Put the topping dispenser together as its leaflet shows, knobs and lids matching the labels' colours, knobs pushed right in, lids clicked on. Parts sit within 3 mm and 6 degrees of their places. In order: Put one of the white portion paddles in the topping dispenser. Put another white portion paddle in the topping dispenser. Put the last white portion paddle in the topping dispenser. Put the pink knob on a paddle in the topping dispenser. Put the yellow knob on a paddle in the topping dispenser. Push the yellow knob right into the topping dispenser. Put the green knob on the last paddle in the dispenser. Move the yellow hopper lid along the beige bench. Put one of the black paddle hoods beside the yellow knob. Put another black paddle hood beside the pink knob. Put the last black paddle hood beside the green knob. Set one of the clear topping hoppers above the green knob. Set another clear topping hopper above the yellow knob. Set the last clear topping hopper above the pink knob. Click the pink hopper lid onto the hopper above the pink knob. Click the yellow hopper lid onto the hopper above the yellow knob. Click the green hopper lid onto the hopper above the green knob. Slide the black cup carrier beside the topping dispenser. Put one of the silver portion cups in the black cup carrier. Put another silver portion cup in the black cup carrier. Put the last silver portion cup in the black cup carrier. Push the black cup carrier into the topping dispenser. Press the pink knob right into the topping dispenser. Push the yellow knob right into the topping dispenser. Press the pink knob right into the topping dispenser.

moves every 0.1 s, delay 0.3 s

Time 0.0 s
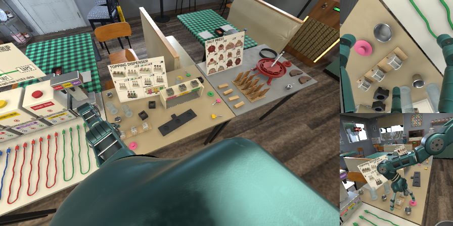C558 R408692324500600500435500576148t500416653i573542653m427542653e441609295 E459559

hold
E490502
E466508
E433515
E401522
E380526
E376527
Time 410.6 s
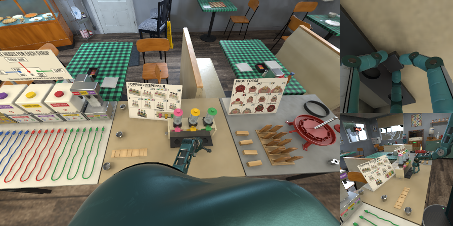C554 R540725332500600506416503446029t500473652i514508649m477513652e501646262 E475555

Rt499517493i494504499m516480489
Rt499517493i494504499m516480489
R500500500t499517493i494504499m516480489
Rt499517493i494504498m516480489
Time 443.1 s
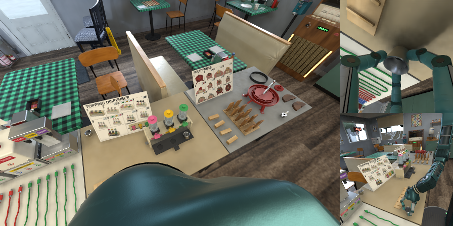C554 R393722249463593501541517410041t500472652i526515652m475514652e482647244 E475555

R511481512499503500500
R515481518499505499500
R518484522499508499500
R522489527499511499500
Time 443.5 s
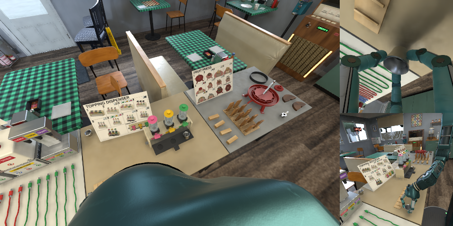C554 R395717251463593500540517410041t500472652i526515652m475514652e486647245 E475555

R526494531499514498500
R528495533500516498500
R530495534500516498500
R529495533500516498500
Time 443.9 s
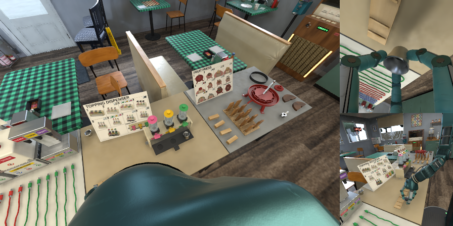C554 R403710260464593503530514406041t500472652i526515652m475514652e493648246 E475555

R528495532501517498500
R529496532501516499500
R530497532501515499500
R533500529501514499500
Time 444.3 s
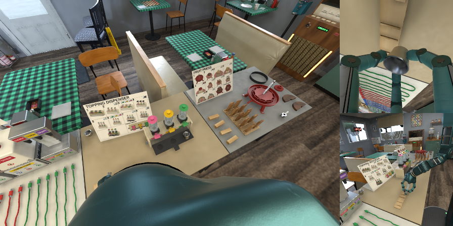C554 R415708274468594510507513401041t500472652i526515652m475514652e500647246 E475555

R535501527501513499500
R536500527501512499500
R536498528501512499500
R536499528501513499500
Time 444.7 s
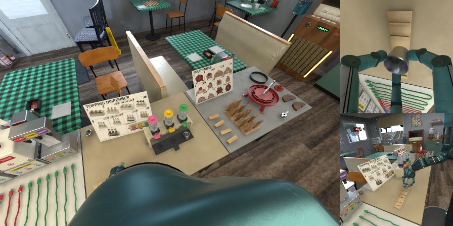C554 R428707288472595517485513402041t500472652i526515652m475514652e505647243 E475555

R535500528501513499500
R536502526501512499500
R536502524501511500500
R532502520501508500500
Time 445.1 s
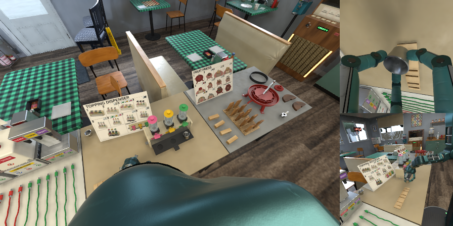C554 R444707300477595522467514407041t500472652i526515652m475514652e508646238 E475555

R527502517501506500500
R524502515501505500500
R523502515502505500500
R523503514502504500500
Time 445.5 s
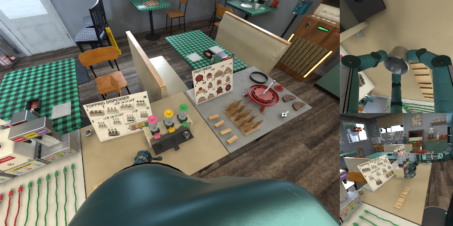C554 R459708311481595526453514413041t500472652i525515652m475514652e507646233 E475555

R523504514501504500500
R523505514501505501500
R523505514501505501500
R523504513501504500500
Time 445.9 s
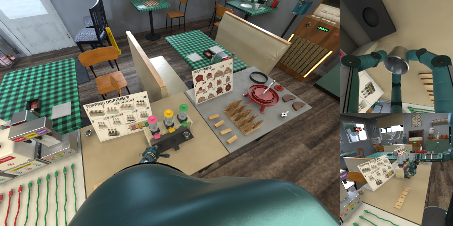C554 R470709317482594529447515416041t500472652i525515652m475514652e504646230 E475555

R522503513501503500500
R516505512
R510507510500502500500
R506509508
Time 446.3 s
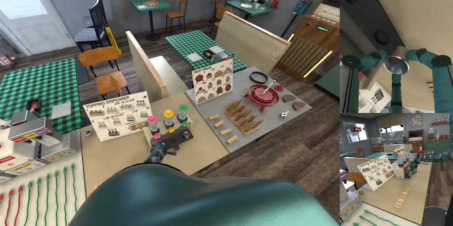C554 R481711324483594531441515420041t500472652i525515652m475514652e499646231 E475555

R504509508
R503508506
R502505504
hold
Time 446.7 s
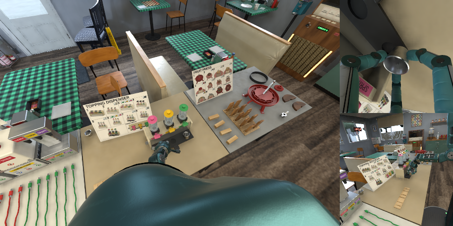C554 R485714328483593531440515422041t500472652i525515652m475514652e497647233 E475555

R500501500
hold
hold
R500500501
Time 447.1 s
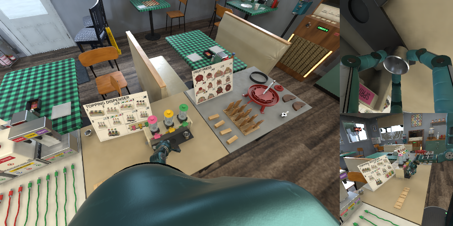C554 R486716330483593531440515422041t500472652i525515652m475514652e496647235 E475555

R499501501
R499503502
R499504502
R499504502
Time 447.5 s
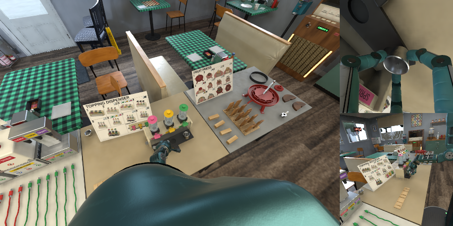C554 R486717330483593531440515422041t500472652i525515652m475514652e496647236 E475555

R499504502
R499503501
R500502500
hold
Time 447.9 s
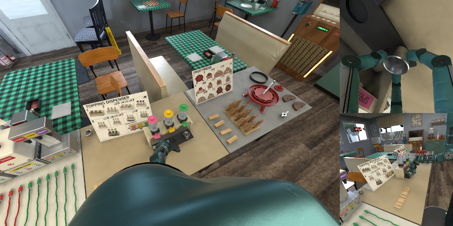C554 R485718330483593531440515422041t500472652i525515652m475514652e496647237 E475555

R500501499
R500501499
hold
hold
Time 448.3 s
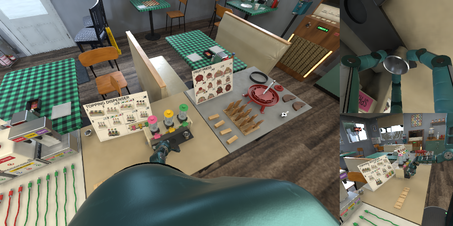C554 R485719331483593531440515422041t500472652i525515652m475514652e496647237 E475555

Rt500506498i493495497m507496498
Rt500502499i498498499m502499499
Rt500499500i501500500m499500500
Rt500499500i501501500m499501500
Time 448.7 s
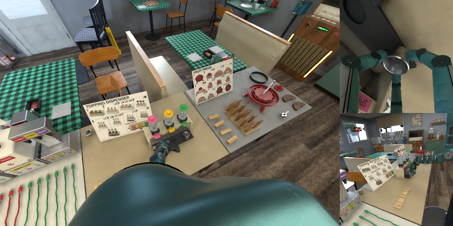C554 R485719330483593531440515422041t500472652i525515652m475514652e496647237 E475555

Rt500498500i502501500m499501500
Rt500498500i502501500m498501500
Rt500493500i505503500m495503500
Rt500491500i506504500m493504500
